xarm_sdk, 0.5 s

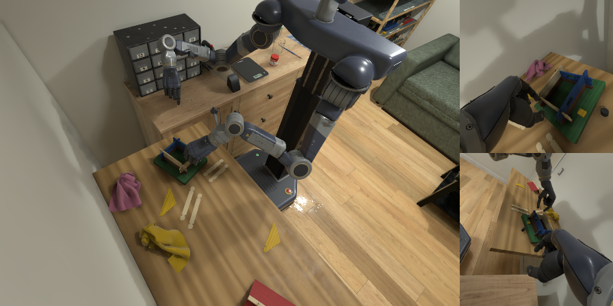R 465 -300 132, 5 15 -99, 34 93 16, 21, tips 15 22 124, 15 72 126, 6 43 74, -10 40 66, -21 39 60. L 554 11 110, 15 -14 -98, -98 14 -17, 14, tips 15 -27 125, 16 -68 126, 6 -44 74, -10 -40 66, -21 -39 59. Base. Camera 777 496 904, -37 -44 -82, -83 55 8
right.set_servo_cartesian([465.3, -299.8, 132.3, 170.9, -0.2, 159.9])
right.set_gripper_position(186)
right.move_thumb(15.3, 21.7, 124.4)
right.move_index(15.2, 72.0, 125.9)
right.move_middle(6.4, 43.5, 74.1)
right.move_ring(-10.1, 40.2, 66.2)
right.move_little(-21.2, 38.7, 59.6)
left.set_servo_cartesian([554.4, 11.4, 109.9, -170.3, -6.8, -99.4])
left.set_gripper_position(127)
left.move_thumb(14.9, -26.5, 124.5)
left.move_index(15.5, -67.8, 125.9)
left.move_middle(6.0, -44.0, 74.1)
left.move_ring(-10.1, -40.3, 66.0)
left.move_little(-21.2, -39.1, 59.5)
base.move(0.0, 0.0, 0.0)

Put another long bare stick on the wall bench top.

right.set_servo_cartesian([465.2, -299.9, 132.3, 170.9, -0.2, 159.9])
right.set_gripper_position(184)
right.move_thumb(15.4, 21.8, 124.4)
right.move_index(15.1, 72.1, 125.9)
right.move_middle(6.3, 43.4, 74.1)
right.move_ring(-10.2, 39.7, 66.2)
right.move_little(-20.9, 38.7, 59.7)
left.set_servo_cartesian([592.1, -21.3, 116.6, -176.7, -3.6, -78.9])
left.set_gripper_position(131)
left.move_thumb(14.8, -26.6, 124.5)
left.move_index(15.4, -67.9, 125.9)
left.move_middle(5.9, -44.0, 74.2)
left.move_ring(-10.1, -40.3, 66.1)
left.move_little(-20.9, -39.1, 59.6)
